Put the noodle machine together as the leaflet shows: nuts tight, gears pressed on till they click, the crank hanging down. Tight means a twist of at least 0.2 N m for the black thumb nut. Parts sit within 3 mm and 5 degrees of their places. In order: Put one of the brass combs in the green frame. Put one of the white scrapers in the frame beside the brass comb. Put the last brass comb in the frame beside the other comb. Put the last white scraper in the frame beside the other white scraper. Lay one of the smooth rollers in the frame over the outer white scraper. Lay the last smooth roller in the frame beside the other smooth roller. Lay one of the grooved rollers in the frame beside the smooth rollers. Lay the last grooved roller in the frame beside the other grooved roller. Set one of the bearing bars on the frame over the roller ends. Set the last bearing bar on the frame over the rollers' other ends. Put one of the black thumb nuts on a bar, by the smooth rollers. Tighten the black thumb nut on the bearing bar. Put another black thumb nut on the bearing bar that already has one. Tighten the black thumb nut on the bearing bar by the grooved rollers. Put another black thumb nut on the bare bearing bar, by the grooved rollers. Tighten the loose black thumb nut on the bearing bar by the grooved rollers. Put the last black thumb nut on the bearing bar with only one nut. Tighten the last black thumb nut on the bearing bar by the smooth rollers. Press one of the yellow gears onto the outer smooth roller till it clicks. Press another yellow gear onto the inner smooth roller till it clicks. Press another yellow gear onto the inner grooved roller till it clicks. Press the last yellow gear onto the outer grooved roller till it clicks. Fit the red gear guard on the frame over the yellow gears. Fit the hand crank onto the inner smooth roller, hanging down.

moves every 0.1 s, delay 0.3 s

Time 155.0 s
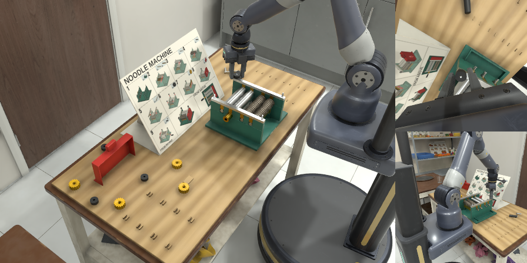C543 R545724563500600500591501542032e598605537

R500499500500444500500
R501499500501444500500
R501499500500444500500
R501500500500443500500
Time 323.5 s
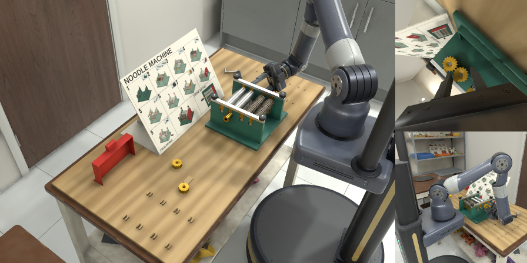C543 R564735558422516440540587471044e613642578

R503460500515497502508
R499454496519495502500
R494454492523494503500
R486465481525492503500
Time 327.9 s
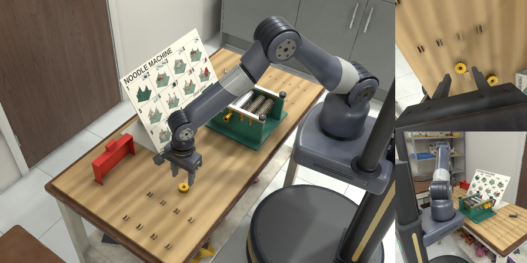C543 R496745451500600500418499557052e557630472

R501517501
R500511501
R500505500
hold
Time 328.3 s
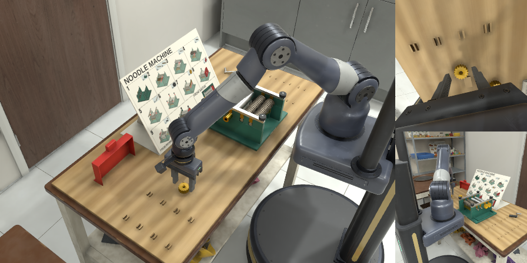C543 R496753451500600500415500553052e554635471

hold
R501499501500500500460
R501499501500500500460
R501499500500500500460
R501499500500500500460
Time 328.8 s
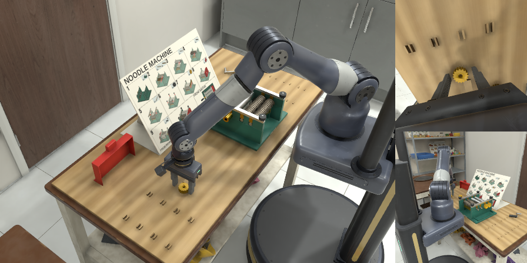C543 R496755451500600500415500553052e553636471

R501499500500500500466
hold
R501498501
R501493501
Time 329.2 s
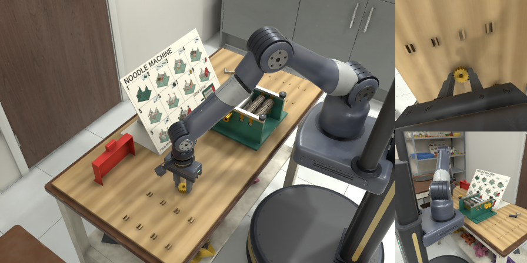C543 R496755451500600500415500553033e553636471

R501488500
R501486500
R501488500
hold
hold
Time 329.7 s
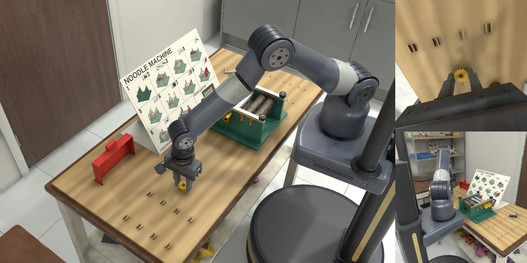C543 R496751451500600500415500553033e554634472

R501499500
hold
hold
hold
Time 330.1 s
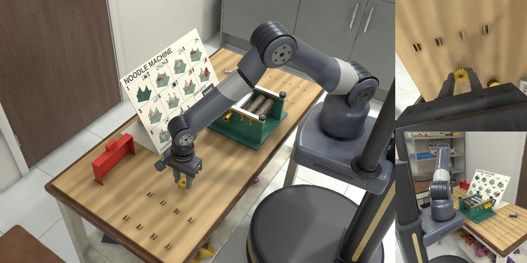C543 R496749451500600500415500553033e555633472

R501490501499502501500
R502479502497504502500
R507470509494509504500
R514467519492514505500
R521470529489517505500
R527475537486519505500
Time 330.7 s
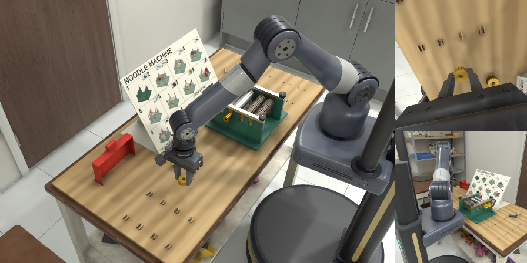C543 R497742452497600495419500559033e559626475

R531481541485519504500
R532485542485519503500
R531488542485519503500
R531488543484519502500
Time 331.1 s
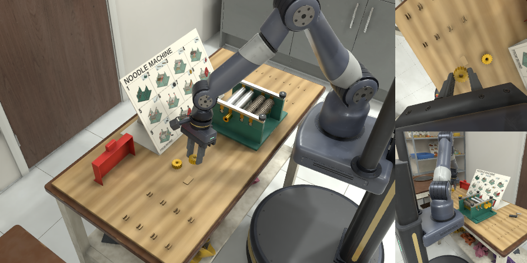C543 R508731467485596478438508578033e572610489

R533486544483519501500
R534485543482518500500
R535484544481517499500
R534484544481516499500
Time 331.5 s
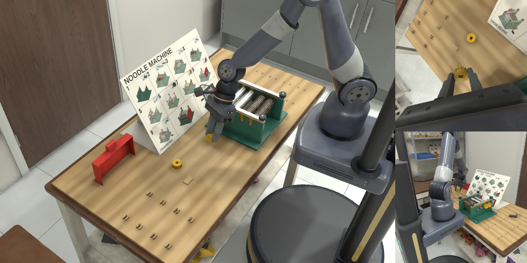C543 R522725485473588462462527589033e583602503

R535484544480516498500
R535485543480516497500
R534486544479515495500
R534487544478513495500
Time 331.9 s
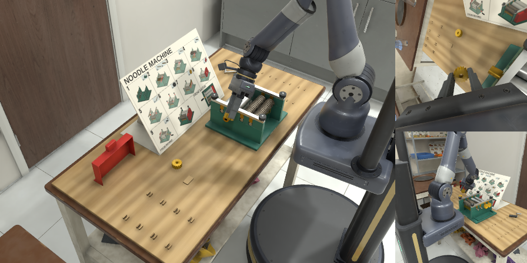C543 R537718505462575446485553584033e594599517

R533487544478512495500
R532488544478511494500
R533488544477510493500
R535488544476509492500
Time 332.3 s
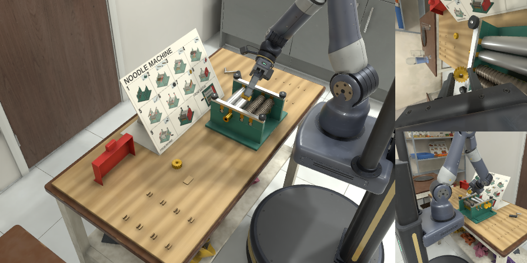C543 R552712524452558434505577564033e602602533

R534491543475508491500
R531497540474507491500
R526512533474506491500
R519527524475505491500
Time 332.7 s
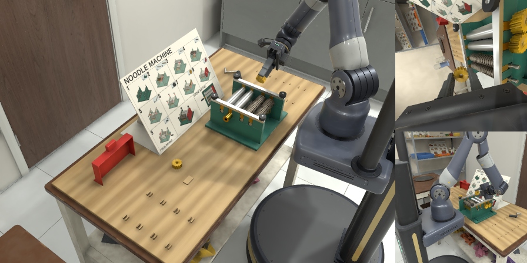C543 R567707543446538425521593532033e610610550

R511537514478503492500
R506540506481501493500
R502537501485501494500
R500531500489501495500
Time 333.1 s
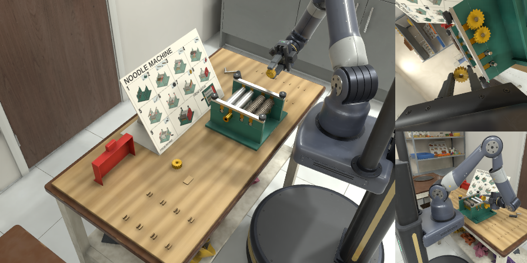C543 R575716554443515419533594494033e614629570

R500525499491500496500
R501520498493500497500
R501514499495500498500
R500509500497500499500
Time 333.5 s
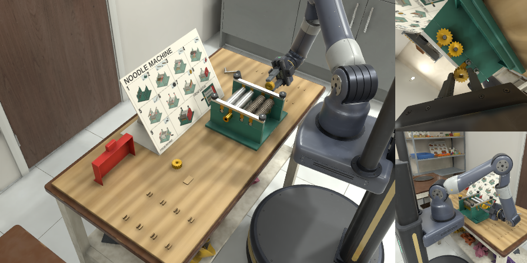C543 R576730554443503418539589476033e613647580

hold
R500501499
hold
hold
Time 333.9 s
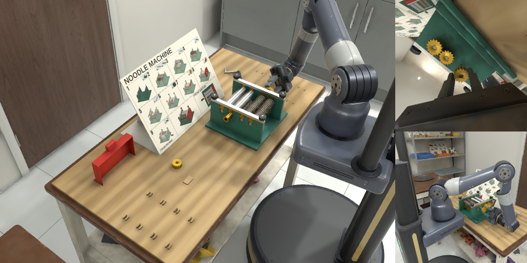C543 R576735554443500418541587471033e613653583

hold
hold
R500499499
R500500498
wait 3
R498499498
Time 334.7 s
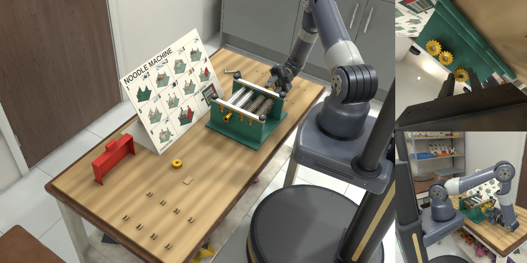C543 R576735554443500418541587471033e613653583

R496499496
R496499494
R496499494
R497498495
R499499496
